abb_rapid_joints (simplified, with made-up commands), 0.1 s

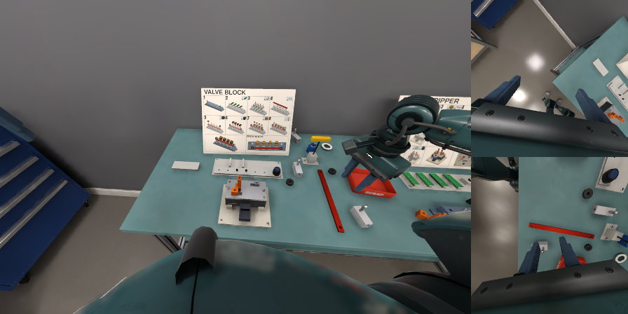R joints 66 93 -67 126 -89 88 115, 315 -391 1031, 0 1 -100, 99 14 0, 39. L joints -2 119 17 110 -69 81 -134, 403 400 1210, 24 8 -97, 34 -94 0, 110. Torso joints 464. Base. Head -10 45. Camera 109 -14 1394, 70 -12 -71, -17 -98 0
T_ROB_R: MoveAbsJ [66.3,93.5,-67.1,126.3,-89.1,88.2,115.2], v10, fine, tool0;
T_ROB_R: g_MoveTo 38.6;
T_ROB_L: MoveAbsJ [-2.5,118.6,16.7,110.5,-69.1,81.2,-133.6], v10, fine, tool0;
T_ROB_L: g_MoveTo 110.0;
Set_torso [463.6];
Set_base [0.0,0.0,0.0];
Set_head [-10.1,45.0];

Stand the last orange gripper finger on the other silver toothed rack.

T_ROB_R: MoveAbsJ [64.4,100.6,-68.3,121.5,-88.1,84.6,115.8], v400, fine, tool0;
T_ROB_R: g_MoveTo 38.1;
